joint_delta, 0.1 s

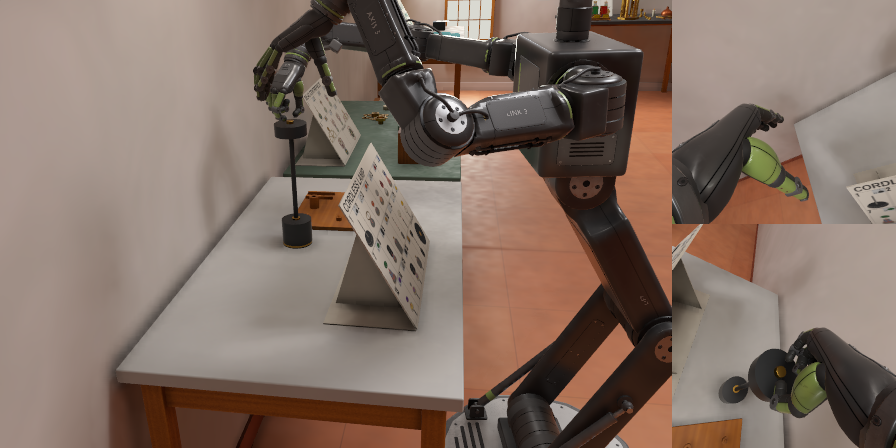R joints 95 39 -85 63 111 -69 -36, 618 -205 327, 0 0 -100, 53 85 0, 17, tips 17 24 107, 17 70 108, 7 43 74, -10 40 66, -22 39 60. L joints 87 30 -36 89 52 -115 34, 550 215 484, 0 0 -100, -100 0 0, 96, tips 15 12 123, 21 -106 124, 4 -106 125, -13 -107 122, -28 -104 102. Torso joints 472. Base. Camera 433 1318 708, 5 -92 -40, -100 -4 -3

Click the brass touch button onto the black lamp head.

R496499500499499503498501t500500500i500500499m500500500r500500500l501500499 B500500500
